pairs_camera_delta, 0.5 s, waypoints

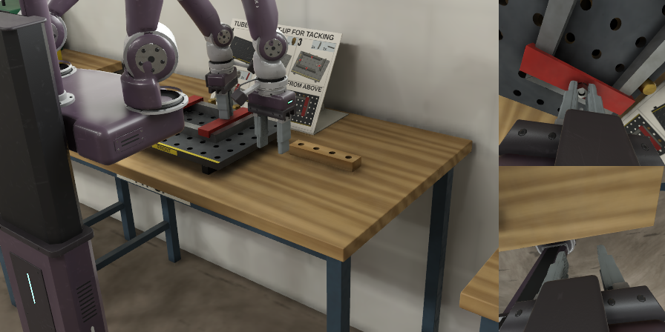R 51 -48 1397, 4 90 44, 77 25 -59, 48. L -65 -148 1787, 7 90 43, 36 -43 83, 16. Base. Camera 1603, -5 -90 -44

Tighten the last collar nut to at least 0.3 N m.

R: position x=+0 y=+0 z=+0 rotation rx=+0.0 ry=+0.0 rz=-0.1 | L: position x=+0 y=+0 z=+0 rotation rx=+4.8 ry=+54.8 rz=+26.2 grip=-16 | base forward=+0 left=+0 turn_left=+0.0
